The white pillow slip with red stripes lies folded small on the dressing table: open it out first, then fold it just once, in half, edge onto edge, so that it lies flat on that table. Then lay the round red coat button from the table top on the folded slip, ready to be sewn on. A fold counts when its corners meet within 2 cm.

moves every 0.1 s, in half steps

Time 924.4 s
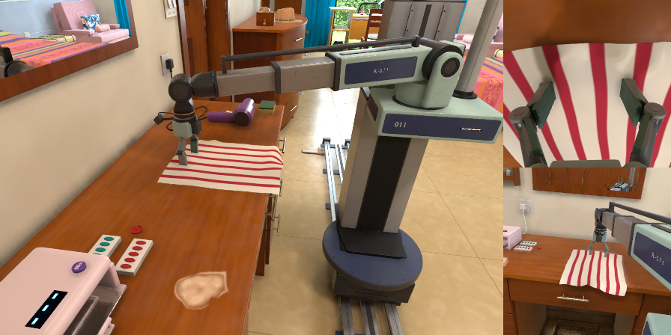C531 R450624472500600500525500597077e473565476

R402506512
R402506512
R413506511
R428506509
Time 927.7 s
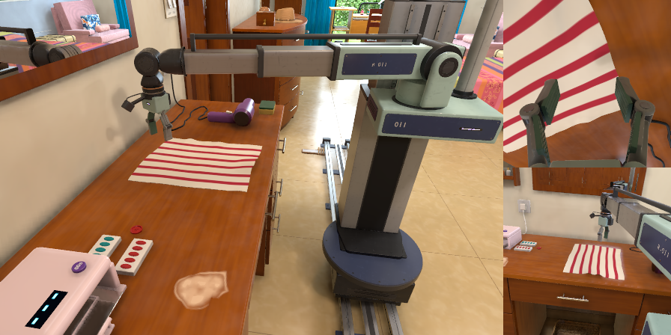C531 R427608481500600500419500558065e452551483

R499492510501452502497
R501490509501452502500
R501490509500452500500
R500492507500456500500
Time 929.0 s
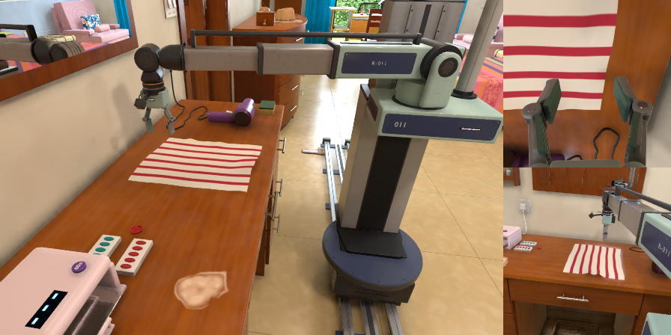C531 R427605483500600500401500514062e452549485

R499500494 B497500500
R498500489 B494500500
R497500483 B493500500
R496500479 B490500500
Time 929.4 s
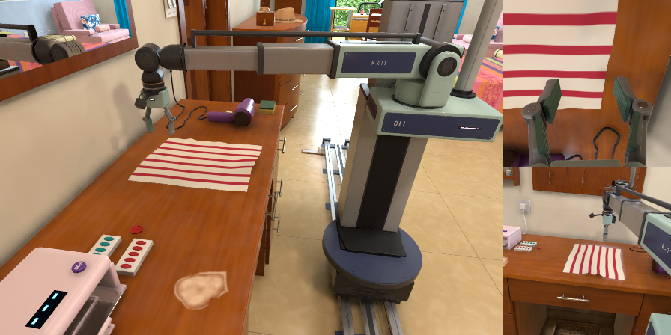C531 R427605484500600500401500514062e452549486

R496500474 B489500500
R496500470 B487500500
R495500465 B486500500
R495500461 B485500500
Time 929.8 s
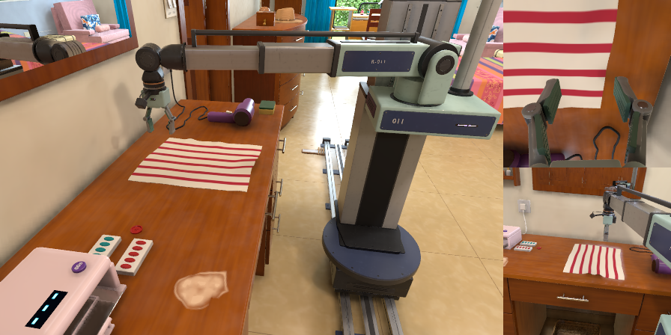C531 R427605484500600500401500514062e452549487

R494500459 B484500500
R493500458 B483500500
R493500458 B483500500
R493500458 B484500500
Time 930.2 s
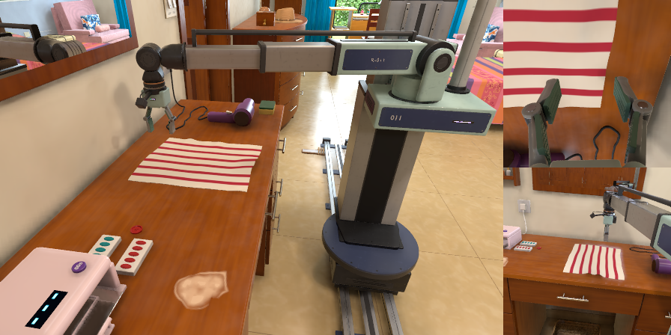C531 R427605485500600500401500514062e452549488

R495500456 B484500500
R494500459 B485500500
R494500464 B486500500
R494500466 B488500500
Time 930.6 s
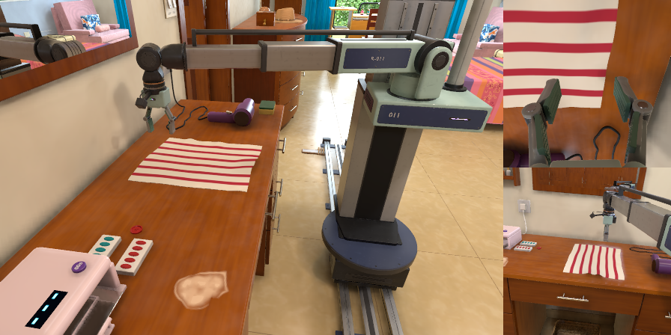C531 R427605484500600500401500514062e452549488

R495500468 B489500500
R496500474 B490500500
R496500479 B492500500
R498500485 B495500500
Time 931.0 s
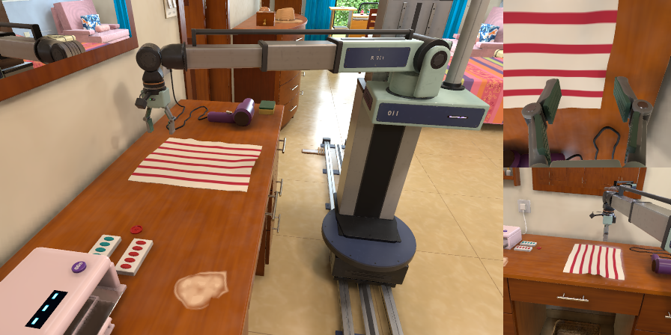C531 R427605484500600500401500514062e452549489

R498500489 B497500500
hold
hold
hold
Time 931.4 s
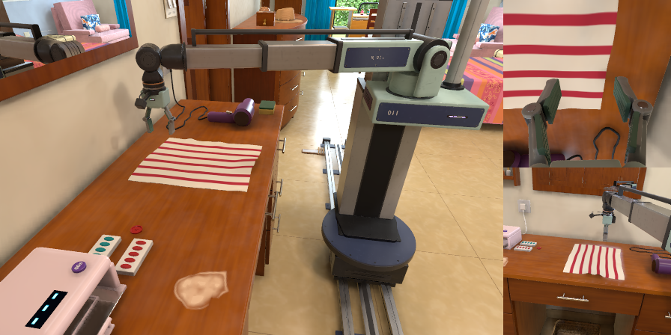C531 R427605483500600500401500514062e452549488

R504522500
R508546502
R513576502
R513588502
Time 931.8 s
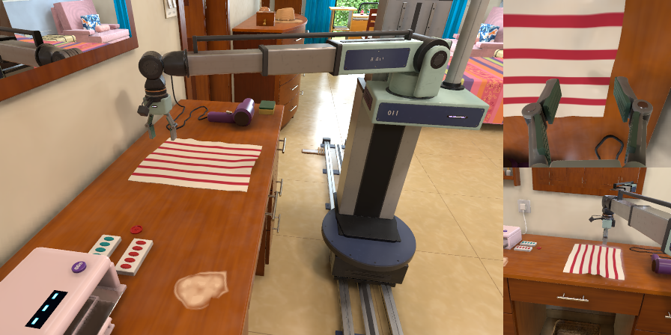C531 R428613484500600500401500514062e452554488

R510580501
R504560500
R502536499
hold
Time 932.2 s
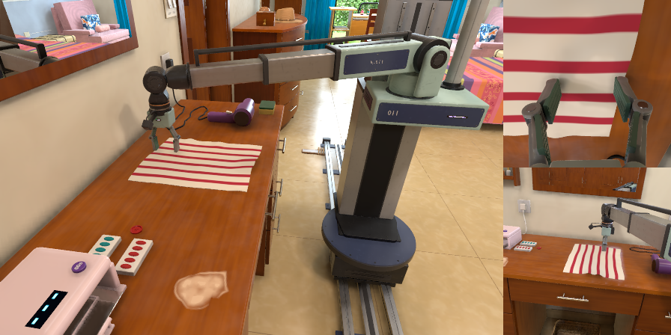C531 R429622484500600500401500514062e454563488

hold
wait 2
R500502500
R500504500
R500508500500500500488
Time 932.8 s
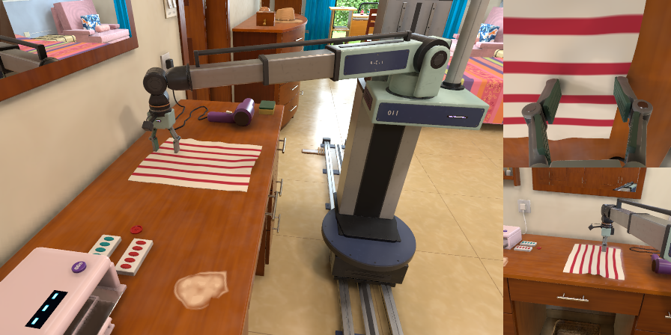C531 R429622484500600500401500514062e454564488

hold
R500504500500498500478
hold
R500510500502500499490
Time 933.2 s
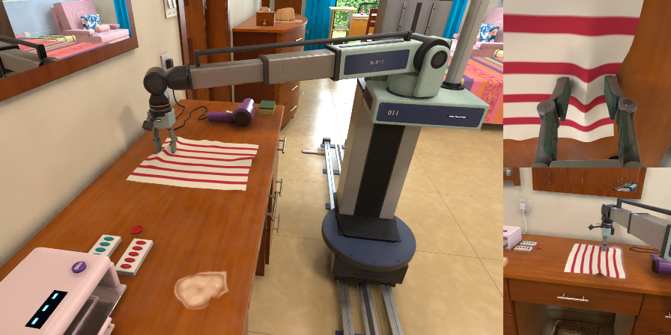C531 R429622484500600500401500514040e454564488

hold
R500512500499500498490
R500510500499500498500
R500510500499500498490
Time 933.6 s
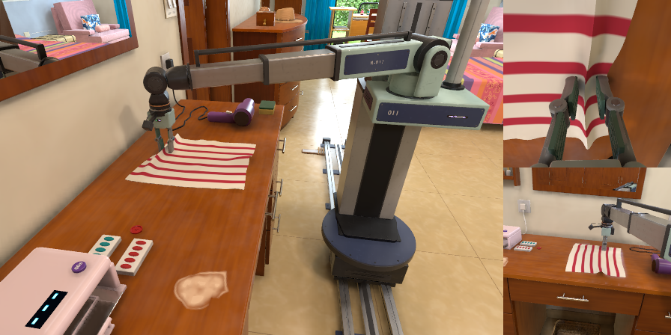C531 R429622484499600500401500514021e454564488

hold
R502510499502498499494
R503510501500500500494
hold
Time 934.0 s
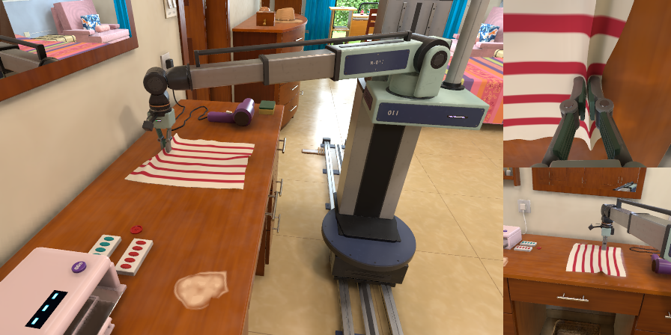C531 R429622484499600500401499514003e454564488

R500508500
R500508500501500497500
hold
hold
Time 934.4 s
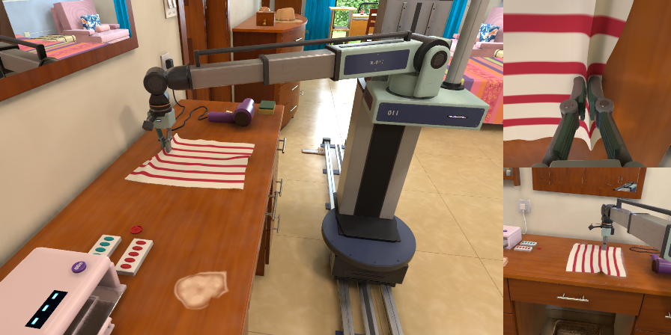C531 R429622484500600500401500514003e454564488

R500510500500502500500
hold
hold
hold
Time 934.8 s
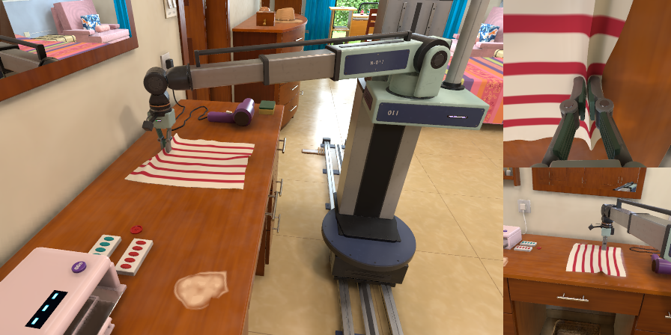C531 R429622484499600500401499515003e454564488

R511496498501500509500
R520484498502500520500
R535470495504500530500
R542458493507500538500
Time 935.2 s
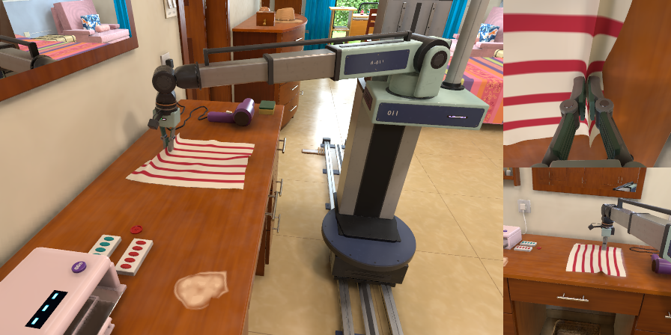C531 R432620483489599501402489515003e461563488

R549460492507500542500
R553466491508500544500
R558474491507500547500
R561480489507500547500
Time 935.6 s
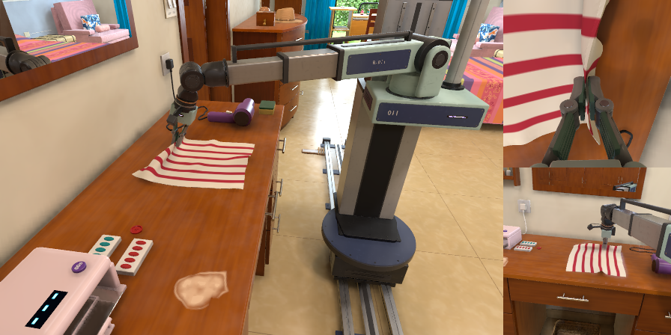C531 R441615482466594505407465514003e481560485

R564486487507500547500
R565490488505500544500
R567492487505500539500
R566496490506500536500
